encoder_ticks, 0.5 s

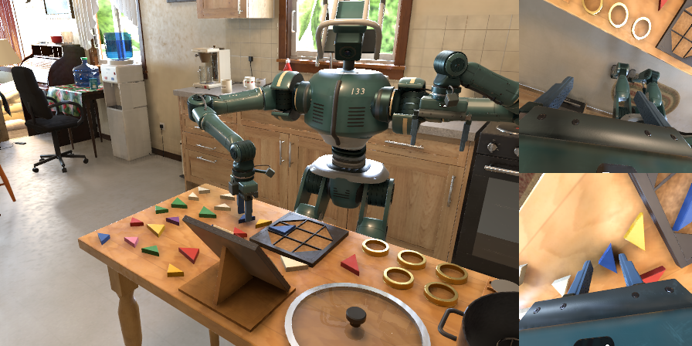R joints 85 49 -104 112 -100 75 -79, 410 -197 23, 0 0 -100, 60 80 0, 48. L joints 114 85 -77 135 -60 114 -123, 255 318 282, 0 0 -100, 0 -100 0, 110. Torso joints 361. Base. Camera 1368 364 590, -82 -44 -36, -46 89 -1
3013,2604,869,3318,912,2900,1152,48,3348,3010,1176,3582,1364,3343,649,110,361,0,0,2048

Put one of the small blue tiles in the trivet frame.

3009,2601,868,3314,908,2897,1154,45,3348,3010,1176,3582,1364,3343,649,110,361,0,0,2048
